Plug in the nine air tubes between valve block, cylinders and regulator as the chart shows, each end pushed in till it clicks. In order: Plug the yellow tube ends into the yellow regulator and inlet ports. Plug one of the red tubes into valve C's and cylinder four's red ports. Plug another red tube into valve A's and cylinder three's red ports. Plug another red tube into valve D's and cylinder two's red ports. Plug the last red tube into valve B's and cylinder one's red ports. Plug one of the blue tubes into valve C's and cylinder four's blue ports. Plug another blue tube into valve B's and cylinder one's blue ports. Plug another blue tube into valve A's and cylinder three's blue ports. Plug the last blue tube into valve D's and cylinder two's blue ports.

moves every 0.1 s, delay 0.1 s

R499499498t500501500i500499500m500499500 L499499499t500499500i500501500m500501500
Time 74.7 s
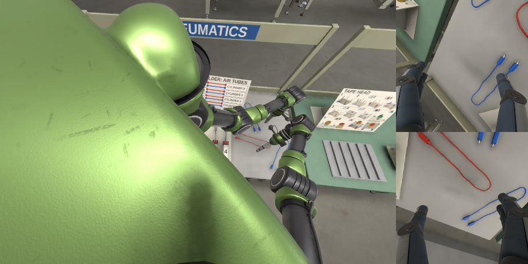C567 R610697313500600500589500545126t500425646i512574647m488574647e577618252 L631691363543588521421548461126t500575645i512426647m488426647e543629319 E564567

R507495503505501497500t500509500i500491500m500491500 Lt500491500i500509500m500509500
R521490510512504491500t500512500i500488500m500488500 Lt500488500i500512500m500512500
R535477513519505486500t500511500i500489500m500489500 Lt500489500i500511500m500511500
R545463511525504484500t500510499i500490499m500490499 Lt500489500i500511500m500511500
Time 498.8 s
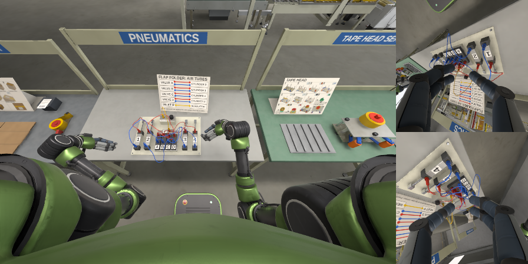C560 R512666344430572507464474411026t500478646i512521647m488521647e557655245 L382665327552581528424529558027t500522646i512478647m488479647e430653257 E500560

hold
hold
hold
hold
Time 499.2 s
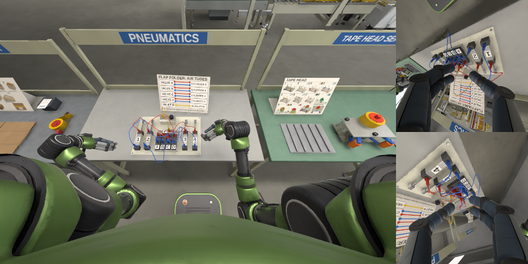C560 R512666344430572507464474411026t500478646i512521647m488521647e557655245 L382665327552581528424529558027t500522646i512478647m488479647e430653257 E500560

done
